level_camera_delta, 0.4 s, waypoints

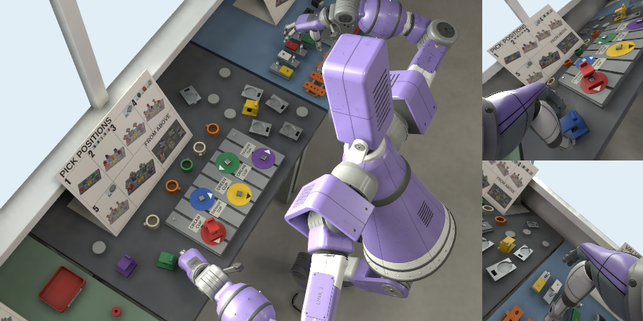R 238 1441 1179, 0 100 0, -93 0 36, 96, tips 15 -12 123, 23 106 124, 6 106 125, -10 40 66. L -88 1562 455, 0 100 -1, 61 0 -79, 55, tips 15 -12 125, 24 -83 126, 6 -81 126, -10 -41 66. Base. Camera 1623, 2 89 46, 100 -2 0

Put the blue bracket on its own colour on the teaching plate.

R500500500500500500500t500500500i499500500m500500500 L500545500500500500498t500499500i500501500m500500500r500500499
